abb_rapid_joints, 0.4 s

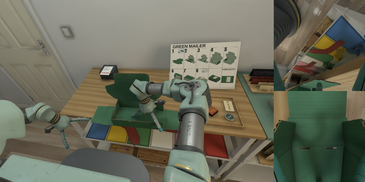R joints 91 15 -111 83 -123 100 67, 524 -108 815, 0 -25 -97, -88 46 -12, 142, tips 0 -110 127, 105 60 118, -105 60 117. L joints 55 77 -78 116 -120 67 87, 395 360 778, 17 -25 -95, 41 90 -16, 142, tips 0 106 130, 92 -53 132, -93 -54 131. Torso joints 324. Base. Camera 38 -189 1506, 69 22 -69, 20 -97 -11
T_ROB_R: MoveAbsJ [90.5,14.5,-111.1,83.5,-122.8,99.8,67.0], vmax, fine, tool0;
T_ROB_R: g_MoveTo 142.1;
T_ROB_R: Set_thumb [0.0,-109.8,126.7];
T_ROB_R: Set_index [104.7,60.5,117.9];
T_ROB_R: Set_middle [-105.4,60.4,117.1];
T_ROB_L: MoveAbsJ [55.1,76.9,-77.7,115.8,-120.0,67.4,86.7], vmax, fine, tool0;
T_ROB_L: g_MoveTo 142.1;
T_ROB_L: Set_thumb [0.0,105.6,129.6];
T_ROB_L: Set_index [91.6,-52.8,131.7];
T_ROB_L: Set_middle [-92.7,-53.7,131.2];
Set_torso [324.3];
Set_base [0.0,0.0,0.0];

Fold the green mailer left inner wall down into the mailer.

T_ROB_R: MoveAbsJ [89.7,12.3,-113.6,81.7,-123.9,101.0,67.1], vmax, fine, tool0;
T_ROB_R: g_MoveTo 141.7;
T_ROB_R: Set_thumb [0.0,-108.8,126.5];
T_ROB_R: Set_index [104.8,61.3,112.3];
T_ROB_R: Set_middle [-101.2,58.6,119.1];
T_ROB_L: MoveAbsJ [50.3,72.6,-80.0,112.6,-119.8,55.5,92.6], vmax, fine, tool0;
T_ROB_L: Set_thumb [0.0,106.5,129.7];
T_ROB_L: Set_index [92.2,-53.7,130.9];
T_ROB_L: Set_middle [-92.9,-52.8,131.0];
Set_torso [323.1];
Set_base [-0.1,0.0,0.0];
